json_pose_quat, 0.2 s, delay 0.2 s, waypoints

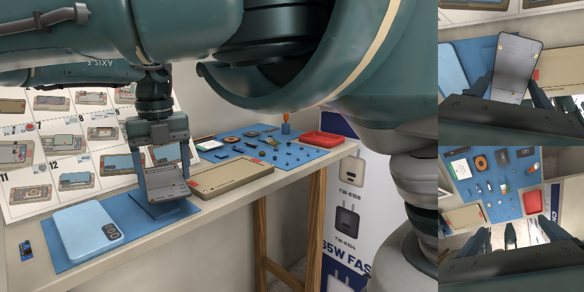R 380 -220 239, 0 0 -100, 0 -100 0, 110. L 365 186 48, 0 1 -100, -33 -94 0, 77. Base. Camera -116 395 271, 77 -56 -31, -60 -80 -6
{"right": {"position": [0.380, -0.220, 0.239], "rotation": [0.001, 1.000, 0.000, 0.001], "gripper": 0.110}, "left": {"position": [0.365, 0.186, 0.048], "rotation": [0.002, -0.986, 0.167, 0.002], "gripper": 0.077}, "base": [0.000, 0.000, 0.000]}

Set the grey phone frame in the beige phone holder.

{"left": {"position": [0.362, 0.138, 0.048], "rotation": [0.002, -0.933, 0.360, -0.002], "gripper": 0.062}, "base": [-0.001, 0.000, 0.000]}
